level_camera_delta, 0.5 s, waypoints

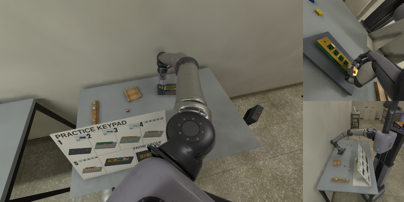R 82 653 486, 1 100 -1, 1 -1 -100, 6, tips 15 25 90, 16 49 91, 5 37 56, -8 35 50. Base. Head -50 60. Camera 677, 0 86 51, 100 0 0

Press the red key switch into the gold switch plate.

R489471493500504500512t499494500i498511500m500500505r500499504 B500500500
